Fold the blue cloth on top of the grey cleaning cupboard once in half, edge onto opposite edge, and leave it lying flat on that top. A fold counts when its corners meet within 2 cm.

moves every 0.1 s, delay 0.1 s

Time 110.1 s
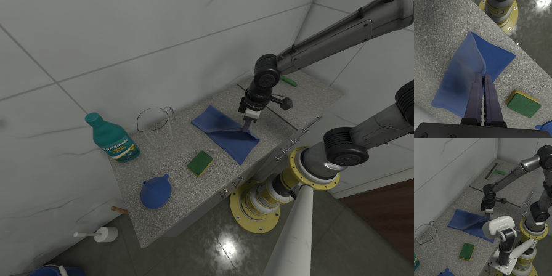C556 R536610332504599512468513406004e592504310

R494531473509500497500
R499536477508500498500
R501536482506500498500
R502533486504501499500
R502529490503501499500
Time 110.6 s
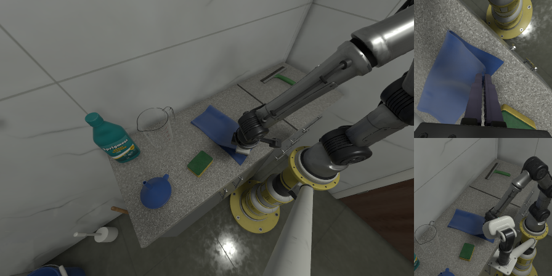C556 R534627320510596528469529409004e575510305

R501523493502500499500e478510493
R500517495
R501511497501500500500
R500506499501500500523
R500502499500500500500
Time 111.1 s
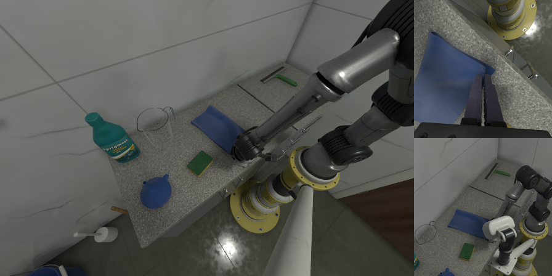C556 R535637317511594531469533411004e565515302

hold
hold
hold
hold
R499486497497500501509
R498471495494501502522
